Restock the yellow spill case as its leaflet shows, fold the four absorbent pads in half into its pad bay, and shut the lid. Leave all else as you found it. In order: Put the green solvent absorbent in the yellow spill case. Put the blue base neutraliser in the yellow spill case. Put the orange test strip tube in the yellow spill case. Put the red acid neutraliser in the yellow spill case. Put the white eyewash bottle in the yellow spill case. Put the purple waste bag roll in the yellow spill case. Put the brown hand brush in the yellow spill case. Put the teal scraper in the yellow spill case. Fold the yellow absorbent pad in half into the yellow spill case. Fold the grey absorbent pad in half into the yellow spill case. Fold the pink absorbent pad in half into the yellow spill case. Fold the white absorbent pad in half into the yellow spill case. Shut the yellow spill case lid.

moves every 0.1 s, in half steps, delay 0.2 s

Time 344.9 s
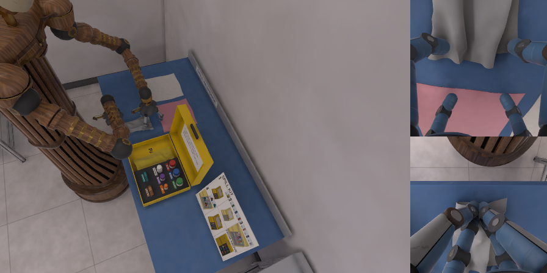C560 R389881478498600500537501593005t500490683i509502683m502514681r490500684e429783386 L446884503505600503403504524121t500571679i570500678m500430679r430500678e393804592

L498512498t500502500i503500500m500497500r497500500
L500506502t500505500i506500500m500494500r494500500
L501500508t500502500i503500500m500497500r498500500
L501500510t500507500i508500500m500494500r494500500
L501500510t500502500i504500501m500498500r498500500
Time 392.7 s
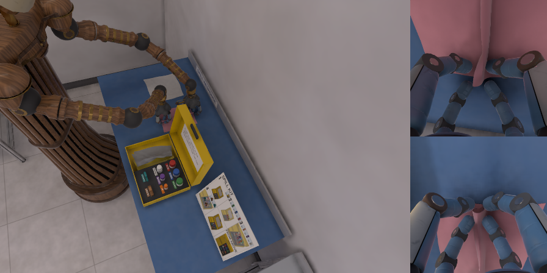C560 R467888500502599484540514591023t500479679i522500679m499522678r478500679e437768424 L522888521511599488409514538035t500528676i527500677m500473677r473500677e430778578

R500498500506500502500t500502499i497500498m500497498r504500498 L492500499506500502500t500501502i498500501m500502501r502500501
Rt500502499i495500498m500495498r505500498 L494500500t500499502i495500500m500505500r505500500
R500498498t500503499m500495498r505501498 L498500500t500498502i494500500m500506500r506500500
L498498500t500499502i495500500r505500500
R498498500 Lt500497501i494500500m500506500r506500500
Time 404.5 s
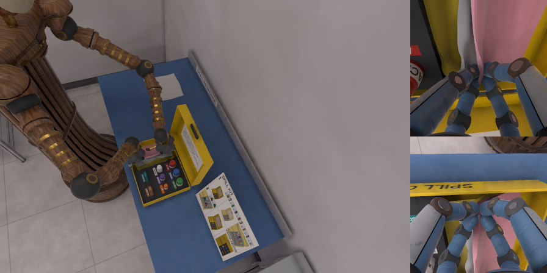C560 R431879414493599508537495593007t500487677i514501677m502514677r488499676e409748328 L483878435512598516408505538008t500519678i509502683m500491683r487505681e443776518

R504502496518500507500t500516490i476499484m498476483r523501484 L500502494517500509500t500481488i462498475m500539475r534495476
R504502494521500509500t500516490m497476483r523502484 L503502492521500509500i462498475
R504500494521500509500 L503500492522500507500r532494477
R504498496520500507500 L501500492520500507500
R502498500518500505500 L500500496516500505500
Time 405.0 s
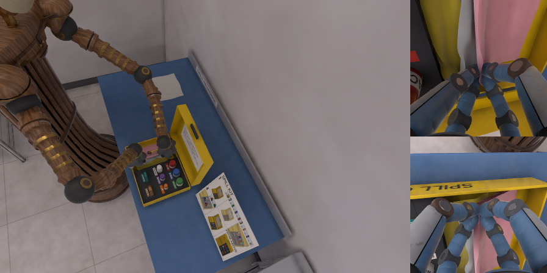C560 R432879413486597522538485591004t500489676i512502676m503512677r489498676e405748324 L483879434505595530408493538006t500518678i509502683m500493683r489507680e441775505

R502500500514500505500t500515490m497477484r522502485 L498498498512500505500t500482489m500537476r531493478
R504498500t500506494i487498491m497486490r513502491 L496496498t500489493i476498484m500524485r519493486
R504496500t500491500i506498499m497505498r494502499 L494494498502500500500t500503498i502498494m500495497r497493495
R506494498500500500500t500482502i519498503m497518502r480502503 L496494498t500513500i514498494m500478496r481493499
R508494499t500480503i521499504m498521503r478502504 L494492494t500515502i520498495m501474496r478493500
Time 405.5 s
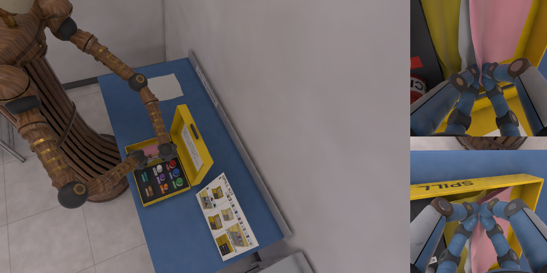C560 R433879412482593533538476589005t500488676i512501676m503512676r489498676e399751320 L483879432501591540408485537006t500518678i509502683m500492683r489507679e437774489

R508494497m499518504r482501504 L494492494t500513503i527499499m501473497r477496503
R506492498t500494501i507500501m500508501r492500501 L493494491t500505501i516500502m500488500r490499502
R504484498t500499500m500501500r498500500 L492486493t500501500i507500502m500498500r498500501
R504474498m500499500e508482501 L494476494t500499500i500500501m500503501
R504464496t500501500r501500500e512472501 L496464494
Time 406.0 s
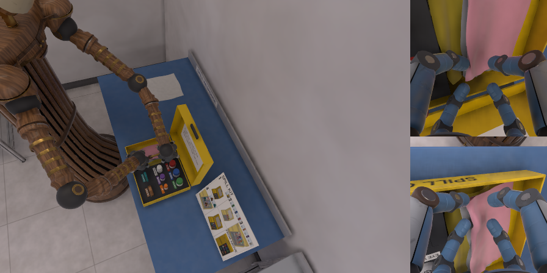C560 R435878411483593534539475589047t500467679i532500679m500533679r467500679e398751320 L483877430499592540408484536049t500533679i534500678m500465678r465499679e436773487

R502458498494498502500 L498458496498502494500i499500500
R493454508488498497500 L498456506491502491500e529478548
R487454517480498495500 L495458520483502491500
R484458523476498492500 L494462530481500491500
R482466525476498492500 L496466530478500493500
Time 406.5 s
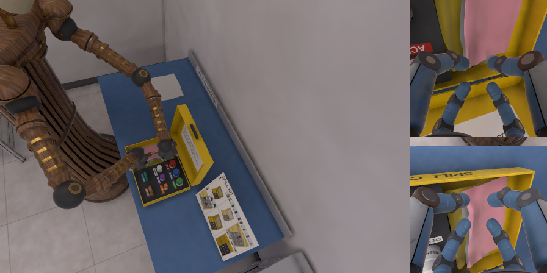C560 R435868411486595529538478590045t500468679i532500679m500532679r468500679e399742318 L483867430502594535408488537045t500532679i533500679m500468679r467499679e441769495

R483476519480500495500 L496472524480500495500
R487482513484500495500 L497478518486498497500
R494490506 L495488508492498499500
hold
R498498500500500500500
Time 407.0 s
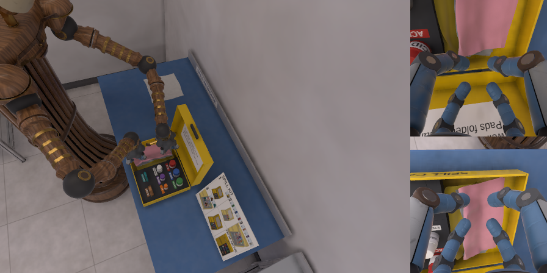C560 R432861415492599512537492593045t500468679i532500679m500532679r468500679e409733325 L483860435507598519407500538045t500532679i533500679m500468679r467499679e447769518

hold
R498498504
hold
R498498506 L498498506
R498498506e506498504
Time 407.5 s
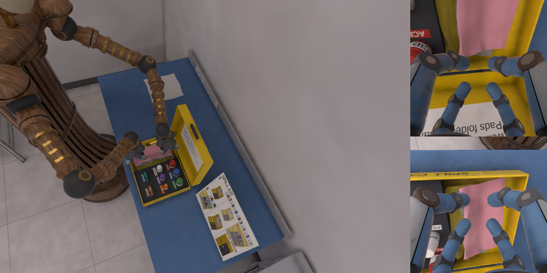C560 R432861414492599512537492593045t500468679i532500679m500532679r468500679e409733325 L483860435507598518407500538045t500532679i533500679m500468679r467499679e447769520

Re508496507 L498498504
hold
hold
hold
R487498519 L485498519
R476496536 L471498538
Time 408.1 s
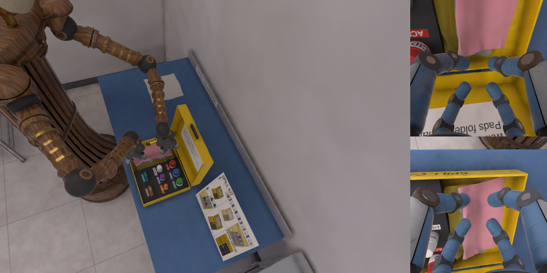C560 R432861415492599512537492593045t500468679i532500679m500532679r468500679e410732326 L483860435507598518407500538045t500532679i533500679m500468679r467499679e447769520

R464496554 L460498558e498508560
R458496565 L453498571e497504574
R453498575498500498500 L449498581498500500500
R449498581496500498500t500499500m500501500r499500500 L446498587m500499500
R450498585492502497500 L450498589494500502500
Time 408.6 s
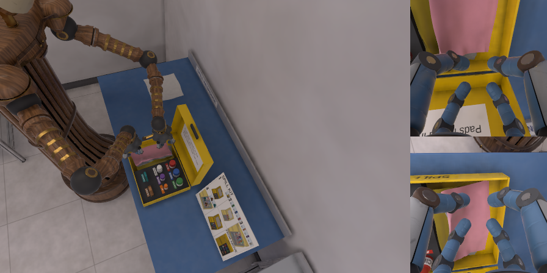C560 R425860425492599512537492593045t500468679i532500679m500532679r468500679e414736330 L475860446508598518407500538045t500532679i533500679m500468679r467499679e446770534

R452498587488502495500i501500500e562542592 L454498589490502501500t500501500i501500500r499501500e469510612
R456500589484502495500t500499500m500501500r499500500e569540615 L464500592486502501500e460504620
R460502592482502495500t500499500i502500500m500501500r498500500 L468502594482502501500t500502500i502500500m500499500e448506625
R466502594480500493500t500499500m500501500 L470502596482502501500t500501500r499500500e436508628
R470502594482500493500t500498500i502500500m500502500r498500500 L468500596482502499500t500501500m500498500r498500500e426504625
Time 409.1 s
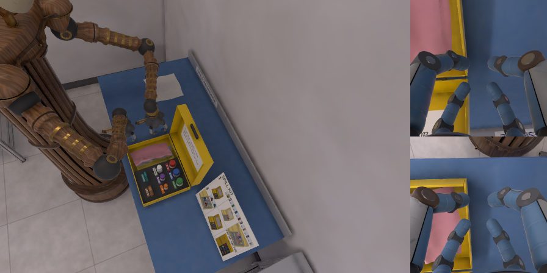C560 R413860448495600503538499592047t500467679i533500679m500533679r467500679e429748352 L463860470509599509408505539046t500533679i533500679m500467679r467500679e439773565

R480502593486502495500 L476500597484500499500t500501500e422496617
R490500592490502495500t500498500i502500500m500502500r498500500 L488502597486500501500t500502500i502500500m500498500r498500500e423488603
R504500588494500498500 L506502595492502501500e434480586
R514502589496500498500t500498500i502500500m500502500r498500500 L518502593496500500500t500502500i502500500m500498500r498500500e445474569
R520504587 L526502590
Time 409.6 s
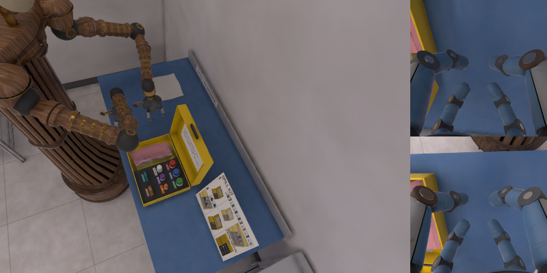C560 R407861473500599489540510591051t500464679i535500679m500535679r465500679e440758388 L457860496510599493408512539050t500535679i535500679m500465679r465500679e418773598

R522504588t500498500i502500500m500502500r498500500 L530502590t500502500i502500500m500497500r498500500
R520502587m500502500e499504574 L532502588m500498500
R518500589t500498500i502500500m500502500r498500500e497502576 L534502590t500502500i503500500m500498500r498500500
R518502589e493504576 L532502588i502500500
R519504585t500498500i502500500m500502500r498500500e489506573 L532500588500500500500t500502500i502500500m500498500r497500500
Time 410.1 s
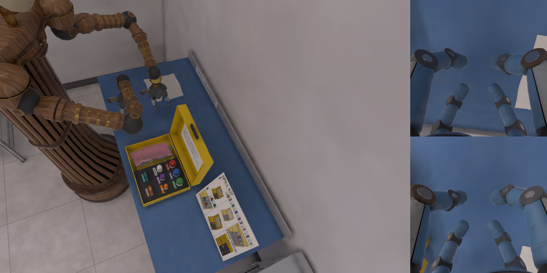C560 R413862498501599486540513591056t500462679i538500679m500538679r462500679e441761413 L464862521510599491409513538056t500538679i537500679m500462679r463500679e405766614

R519500585i502500500e485504573 L532498588r498500500
R517498585t500498500i503500500m500502500r498500500e483502575 L532498588t500502500i502500500m500498500r498500500
R519498585i502500500m500502500e481498575 L534498590m500498500
R520498588t500498500i502500500m500502500r498500500e477500577 L534498590t500502500i502500500m500498500r498500500
R522498588m500502500e471502578 L534498590i502500500m500498500
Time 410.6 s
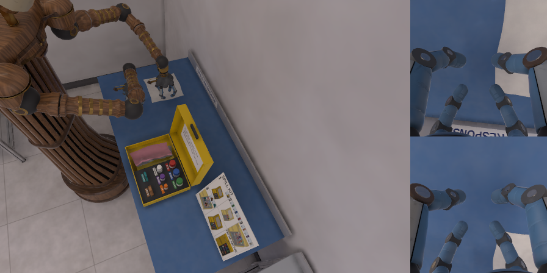C560 R418863522500599486540513591061t500459679i540500679m500540679r460500679e438762435 L474862546510599490409513539061t500540679i540500679m500460679r460500679e396760622

R520500588t500498500i502500500m500502500r498500500e467500580 L532498590t500502500i502500500m500498500r498500500
R518500587r498500500e463496584 L532498588i502500500r498500500
R516500587t500498500i502500500m500502500r498500500e456496585 L532500588t500502500i502500500m500498500r498500500
R518500587r498500500e446502589 L532502588r498500500
R519502585i502500500m500502500r498500500e438500588 L530502586t500502500i502500500m500498500r498500500
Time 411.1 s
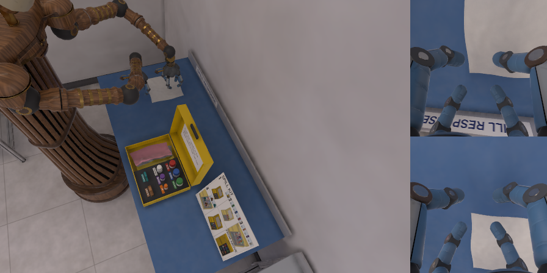C560 R424863547500599486540513591067t500457679i543500679m500543679r457500679e429762457 L484862572509599490409513538066t500543679i543500679m500457679r457500679e391756626

R517502575t500499500e436498584 L527500578
R516500563t500499500e437498576 L522500568m500498500
R513498551i501500500m500501500r499500500e438500566 L517498553i501500500
R510498537e444500557 L514498537
R505500518 L509498519
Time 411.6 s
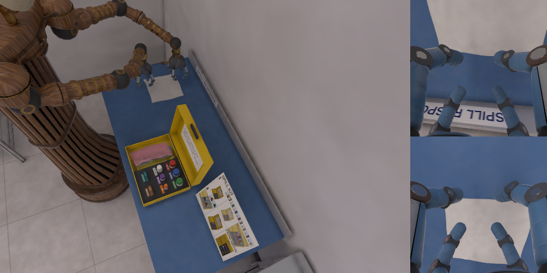C560 R429864569500599486540513591071t500455679i545500679m500545679r455500679e414761480 L492864594509599490409513538071t500545679i545500679m500455679r455500679e391755626

L502498504
hold
hold
hold
hold
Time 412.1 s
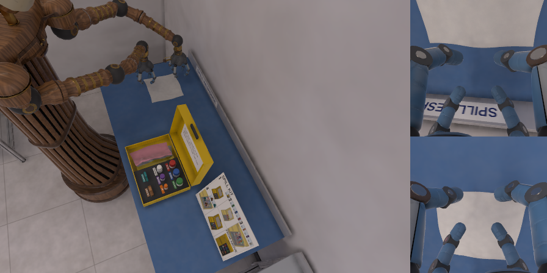C560 R431864575501599487540512591072t500455679i546500679m500546679r454500679e407761487 L494864600510599490409513538072t500545679i546500679m500454679r455500679e392755626

R496496496
R497496492 L496496494
R497496490 L497496492
hold
hold
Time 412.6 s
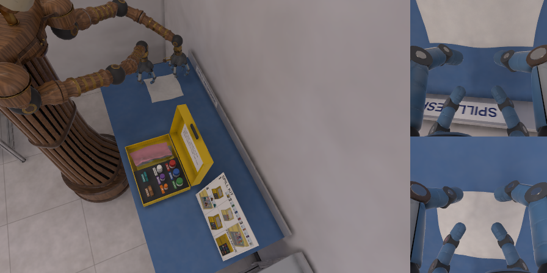C560 R431864574501599487540512591072t500455679i546500679m500546679r454500679e408761486 L494864600510599490409513538072t500545679i546500679m500454679r455500679e392755626

hold
hold
R496502496 L498502498
R496514496e489520509 L498514498e508520495
R496532496e489536509 L498532496e506538496
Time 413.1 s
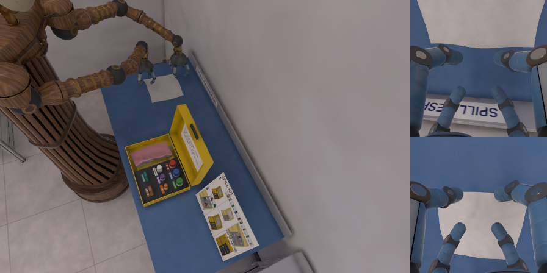C560 R431864574501599487540512591072t500455679i546500679m500546679r454500679e409761486 L494864599510599491409513538072t500545679i546500679m500454679r455500679e392755626

R498546496e487548511 L498546498e506552494
R498550498e483550513 L498550500e506554494
R496548498e483550511 L498548498e506552494
R496542498e487546509 L496542498e504550494
R498538496e489544509 L496538498e504548496
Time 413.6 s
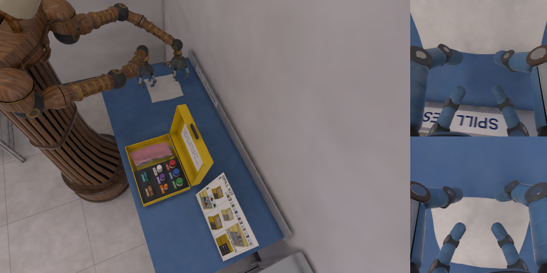C560 R431874574501599487540512591072t500455679i546500679m500546679r454500679e408770486 L494874599510599490409513538072t500545679i546500679m500454679r455500679e392764626

R498532496e494540506 L498532498e504542498
R498518496e498528506 L498518498e504530498
hold
R496496498
hold
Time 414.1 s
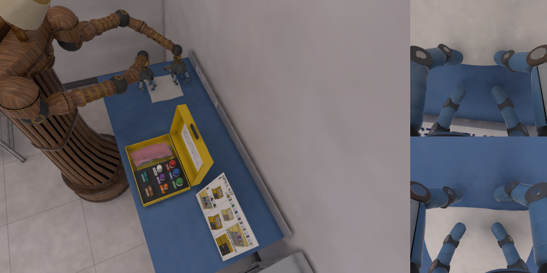C560 R431884574501599487540512591072t500455679i546500679m500546679r454500679e409781485 L494884599510599491409513538072t500545679i546500679m500454679r455500679e392775626

hold
hold
R498508498 L498508498
R498516498 L498516496
R496514498502500500500 L496514496
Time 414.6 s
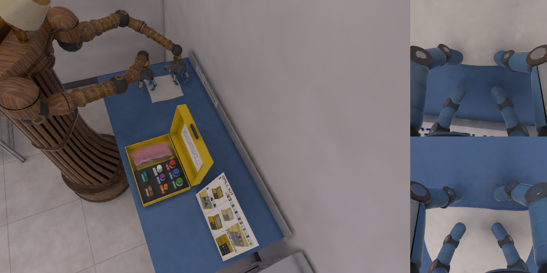C560 R431884574501599487540512591072t500455679i546500679m500546679r454500679e409781486 L494884599510599491409513538072t500545679i546500679m500454679r455500679e392775626

R496508496 L496508498
R498504496 L496504498
L498502498t500501500
R499502492 L500502496
R501500488 L503502490
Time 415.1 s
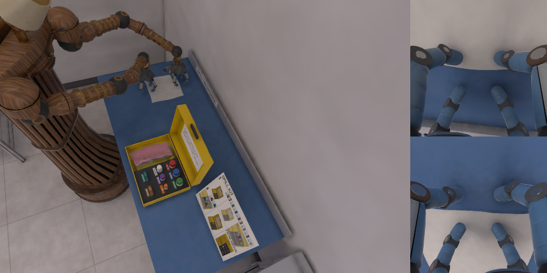C560 R431887574501599488540511591071t500455679i546500679m500545679r454500679e408782486 L494887599510599491408513538071t500545679i546500679m500454679r455500679e392777625

R503500484 L503502484
R505502480 L505500480t500501500
R508502476 L506500476
R508500474m497498500 L506502476
R508502474 L506500476
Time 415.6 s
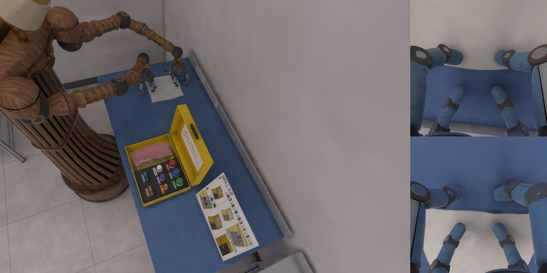C560 R431887573501599489540510591073t500455679i546500679m502547679r454500679e410783483 L495887597509599491408512539073t500546679i546500679m500454679r455500679e394777624

R506502476m496498500 L508500476t500499501
R506500476 L505500478t500498501
R505500478 L505502478
R505500480 L505502478t500497500
R505500480 L508502476e513504491
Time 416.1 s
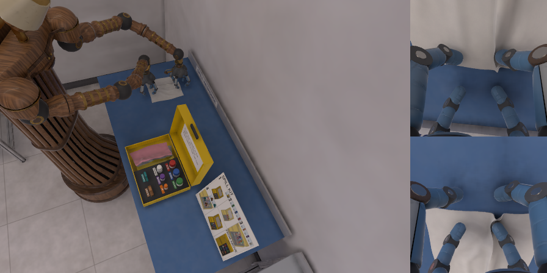C560 R434887567501599489540510591072t500455679i546500679m500546679r454500679e415783478 L497887592509599491408512539074t500548679i546500679m500454679r455500679e396778623

R507500478 L508502476t500497499
R505500478 L508502476
R503500480 L505502480
R501500484 L503500486
hold
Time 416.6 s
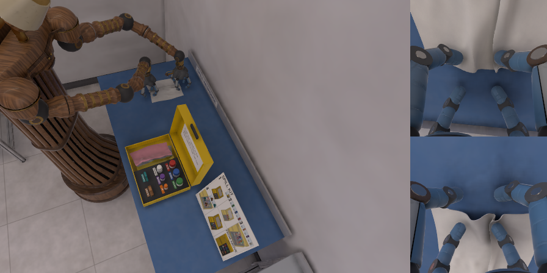C560 R435887563501599488540510591072t500455679i546500679m500546679r454500679e419783473 L499887588509599491408511539072t500546679i546500679m500454679r455500679e399777621

Rm499498500
L498500496
hold
R500502494 L498500496500500498500
R501504492506500504500 L500504494506500500500
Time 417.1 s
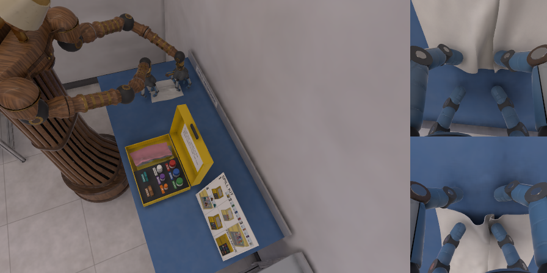C560 R436887562501599488540510591072t500455679i546500679m499546679r454500679e420783472 L499887586509599491409512539072t500545679i546500679m500454679r455500679e400778621

R501506490512500507500m500498500 L500506494512500505500
R501506490514500507500e516508471 L503506492514500505500
R499506492512500507500m500498499 L502506494514500505500
R498504494506500504500
R496504496502500502500t500497500i502500500m500500499r498500500 L500502498504500498500t500502500i503500500m500498500r497500500
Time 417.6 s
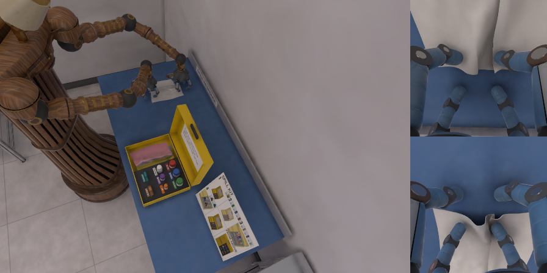C560 R436888561497600497539504592072t500455679i546500679m500546679r454500679e424784465 L499888586505600500408505540072t500545679i546500679m500454679r455500679e404776618

R495504492t500494500i505500500m500504500r494500500 L502500498t500505500i507499501m500495500r494500500
R491502487t500498500i502500500m500502500r496500501 L506500496500500498500t500503500i504499501m500498500r497500500
R491502485t500494500i507500500m500507500r490498501 L508500493t500508500i510498501m500494500r494500500
R493502484t500498500i503500500m501504500r492498501 L511500491t500505500i508497501m500498500r498500500
R493502484t500493500i508500500m501509500r486497500 L511502491t500510500i514497501m500493500r493500500
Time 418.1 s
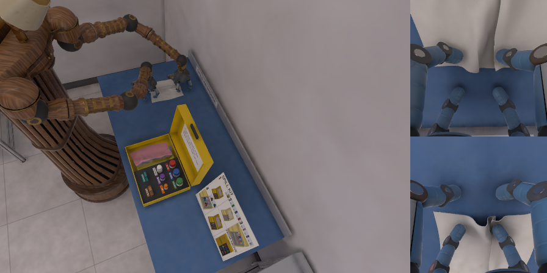C560 R435888560497600499539502592080t500451679i549500679m499550679r452502678e426785462 L500888586504600502408503540079t500550679i548502678m500451679r451500679e407775617

R493502486t500498500i502500500m501504500r490496501 L511500491t500505500i511496501m500497500r497500500
R493502486t500493500i507500500m501508500r486496500 L511500491t500509500i516495501m500492500r492500500
R493502486t500497500i503500500m501504500r491496501 L510500493t500503500m500496499r496500499
R493502484t500492500i508500500m501508500r486496500 L510500493t500506500i517495500m500491500r491500500
R491500483t500497500i504500500m501504500r491497501 L511502491t500501500i512496500m500495500r495500500
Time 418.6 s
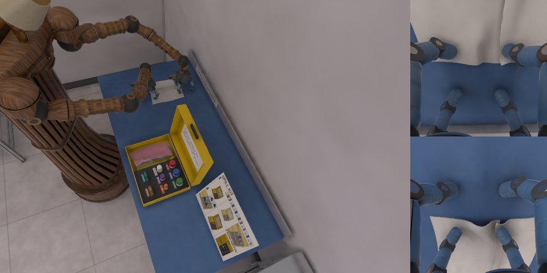C560 R434888557497600499539502592099t500443679i557500679m500561679r440501678e427786458 L504888584504600502408503540099t500562679i560501678m500443679r443500679e409776615

R493500484t500492500i508500500m501508500r487496500 L511502489t500506500i516496499m500491500r491500500
R493500484t500497500i504500500m501504500r492497500 L509500489t500502500i511496500m500496500r496500500e517500487
R493502484t500492500i508500500m500505500r488497500 L511500491t500508500i513497500m500491500r492500500
R495500484t500489500i512500500m500508500r485498499 L510498493t500514500i517497500m500488500r488500500
Rt500484500i516500500m499513500r479497499e500498500 Lt500521500i522497499m500484500r484500500
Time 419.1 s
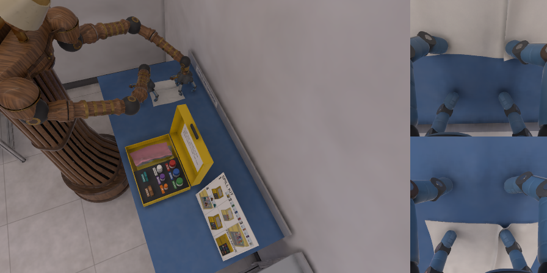C560 R433888554497600499539502592116t500435679i565500679m501570679r428500678e429786455 L507888583504600502408503540113t500567679i573499678m500434679r434500679e412776613

Rt500487500i513500500r480498498 Lt500519499i518498499
R498500498 Lt500506500i512500499
Rm500506500r502502501 Lt500498500i505501500
Rr510502502 Lt500494501i500501500
Rm500506500r512502502 Lt500495500i497502500
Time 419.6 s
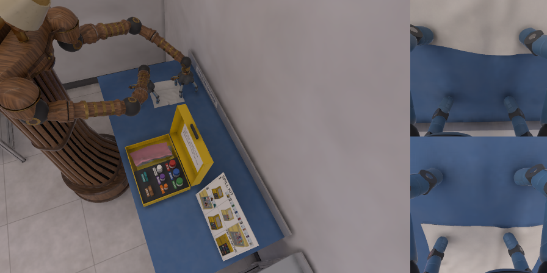C560 R432888552496600499539502592143t500417679i581500679m500580679r405497677e430786453 L508888582505600502408503540151t500588679i594497678m500418679r418500679e413776612

Rm500505500 Lt500496500i495502501
Rr508501501 Lt500496500i491502501
Rr508502501 Li490501501
Rr508502501 Lt500497500i490501501
Rr508502501 Lt500498500i491500501
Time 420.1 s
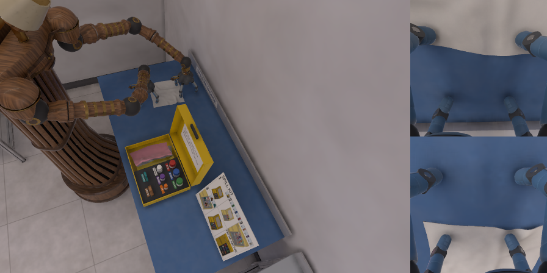C560 R433888552496600499539502592148t500417679i582500679m500584679r414499678e430786453 L508888582504600502408503540145t500583679i590500678m500418679r418500679e413776612

Rm500501500 Li492500501m500505500r505500500
Rm499500500r507501500 Lt500494501i486500501m500513500r513500500
Rm500499500r507501500 Lt500491500i482500500m500518499r518500499
Rm500498500 Lt500493500i487500500m500511499r511500499
Lt500495500
Rm501498500r501500500 Lt500496500i496500500m500501500r501500500
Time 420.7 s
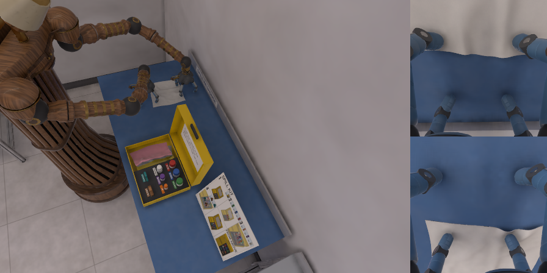C560 R433888552497600499539503592148t500417679i582500679m500585679r418500679e430785454 L508888582504600501408503540129t500577679i577500679m500428679r429500679e413776612

Rm501498500 Lt500496500
R496498498m501497500 L498498498
R496494498r500500501 L498494498t500497500
R498488498r500499501 L498486500i496500500
R498482498t500501499m500498500r503499500 L498480498t500498500
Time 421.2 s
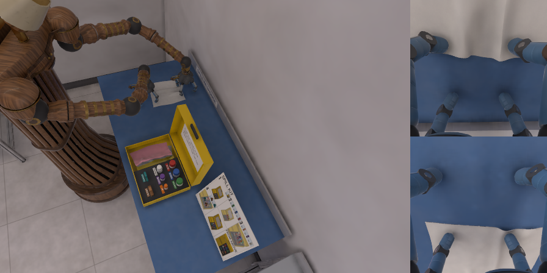C560 R432888552496600499539503592146t500417679i582500679m500583679r420501679e430786454 L508888582504600502408503540117t500570679i572500679m500434678r434500678e413776612

R498482506t500505500i496500500m500494501r504499500 L492480499t500500499i499500500r499500501
R499486516t500506500i495500500m500494501r505500500 L484484505t500499500i499500500
R504490528498500500500t500511500i489500500m500489500r509500500 L477490509498500498500m500499500r499500500
R510494535496500498500t500509500i489500500m500489500r510500500 L475494512494500498500m500501500r501500500
R508496533494500498500t500507500i488500500m500489500r512500500 L477496509492500497500t500495500i495500500m500505501r505500500
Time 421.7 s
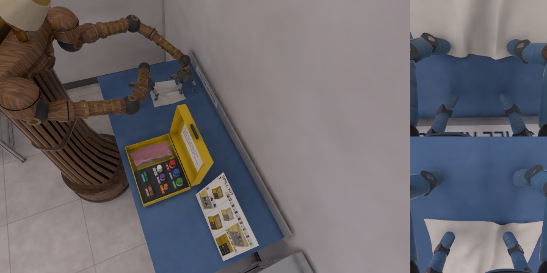C560 R433884555496600499539503592135t500422679i578500679m500577679r424500679e430784455 L506884583505600502408504540115t500568679i569500679m500434678r433500679e411774614

R505498522494500496500t500508500i488500500m500488500r512500500 L482496507494500498500t500494500i494500500m500506501r506500500
R503498518494500496500t500511500i488500500m500488500r512500500 L486496503494500498500t500489500i489500500m500510500r511500500
R503498516494500496500t500512500i488500500m500488500r512500500e473490546 L488498501494500498500t500488500i488500500m500511500r512500500
R503498514494500496500t500512500i487500500m500487500r513500500 L488500501494500498500t500488500i488500500m500512500r512500500e486506507
R503500514494500496500t500512500i487500500m500488500r512500500 L488500503494500498500t500489500i488500500m500511500r511500500
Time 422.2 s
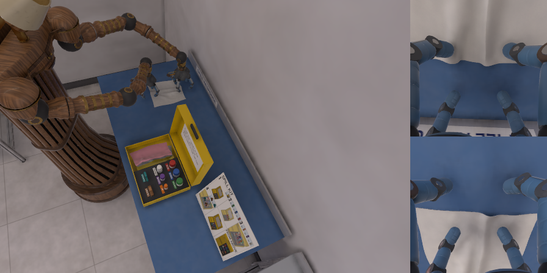C560 R435884562498600493539508592102t500438679i561500679m500559679r441500679e423783467 L501883585508600496408508539098t500559679i561500679m500441679r441500679e404775619

R499500512494500496500t500511500i494500500m500494500r506500500 L490498503494500498500t500495500i495500500m500505500r505500500
R499500508494500496500t500505500i495500500m500496500r504500500 L492498501494500498500t500496500i495500500m500504500r505500500
R500498504i497500499m500496499r504500499 L494498500t500496499i495500499m500505499r505500499
Rt500504498i490500497m500491497r509500497 Lt500499500i499500500m500501500r501500500
Rt500502500i499500500m500499500r500500499 Li498500500m500501500r501500500
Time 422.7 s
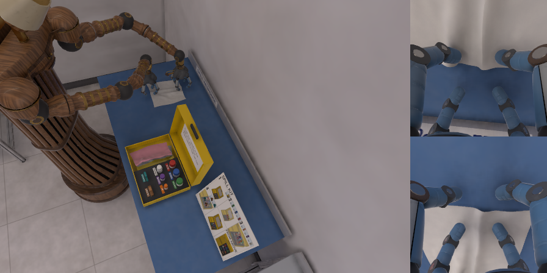C560 R436884566501599487540512591075t500453679i548500679m500547679r453500679e417781477 L499884586510599491409512539074t500547679i548500679m500453679r453500679e399776622

Lt500501500m500499500r499500500
Rr496500501
Rr498500501
R498500496 L498500498
R501508488 L501506492
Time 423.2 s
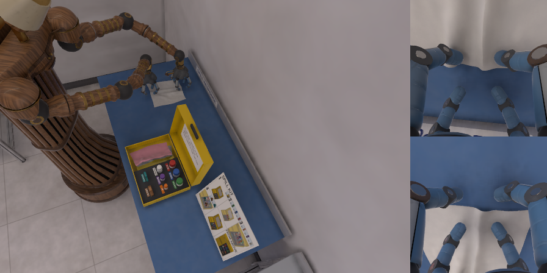C560 R436884566501599487540511591071t500454679i545500679m500545679r455500678e416781477 L499884586510599491409512539072t500546679i546500679m500454679r454500679e399776622

R503514482 L503512488
R501512488 L503510492
R498506496 L500506498
Rm499501500 L496502500
R498502498 L496500498
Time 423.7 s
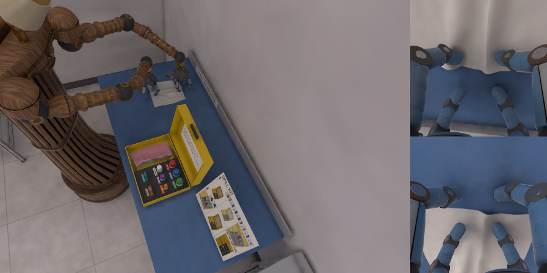C560 R437887564501599488540511591071t500454679i546500679m501545679r454500679e417783475 L500887585509599491409512539072t500546679i546500679m500454679r454500679e400778621

R498502494m499502500
R499502492m499503501 L500500494t500501501
R501502488 L501500490
R501502486 L503498488
R503502484 L503500488
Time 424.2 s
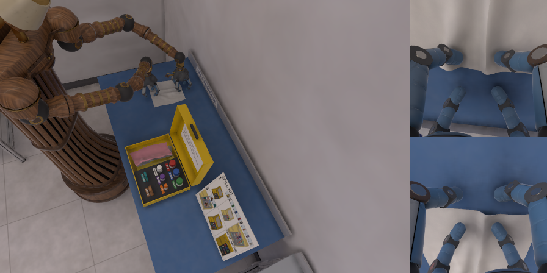C560 R437887564501599488539511591071t500454679i546500679m500545678r454500679e418783475 L500887585509599491409512539072t500546678i546500679m500454679r454500679e400778620

R503502484 L503502488
R503502486m496499501 L503500486
R503502486 L503500486
R505502484m495498501 L503502488
R505502484m494497500 L501502488t500499500
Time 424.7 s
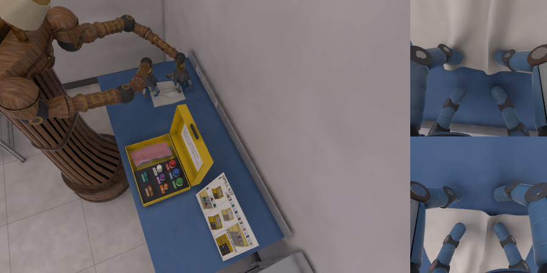C560 R438887562501599489539510591075t500454679i546500679m503548679r454500679e420783472 L501887583509599491409512539073t500547679i546500679m500454679r454500679e402778619

R503504484 L501502486t500498500
R503504486m494497500 L503500486
R501502486m494497500 L503500484t500498500
R501502486 L501500486t500498500e506502494
R501502488m495497500 L501500488e506502494
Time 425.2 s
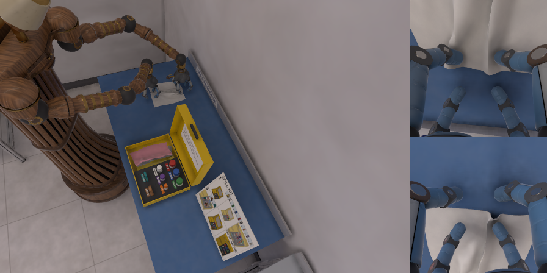C560 R439887560501599489539510591073t500454679i546500679m501547679r454500679e421783470 L502887580509599491409512539073t500546679i546500679m500454679r454500679e403779618

R501502490 Le506506494
Rm497498500 L500500494
hold
Rm498498500 Lt500499499
hold
L498500498498500498500
R498502496496502500500m499498500 L496500502496500498500
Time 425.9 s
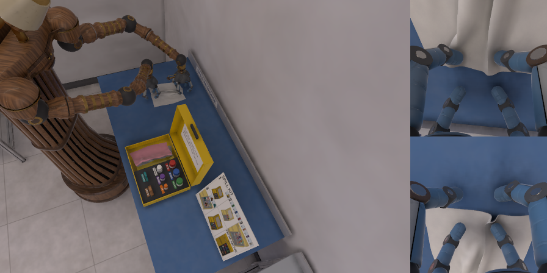C560 R439887558501599488539510591072t500454679i546500679m498546679r454500679e422783468 L502887579509599491409512539072t500545679i546500679m500454679r454500679e404778618

R498502500494502500500 L496498506496500496500
R496500504492500497500 L493498512494500496500
R492500507490500497500 L491498515492500495500t500501501
R491498509490500497500m500500501 L491498517492500495500
R491498509490500497500m502502501 L491498515492500495500t500503501
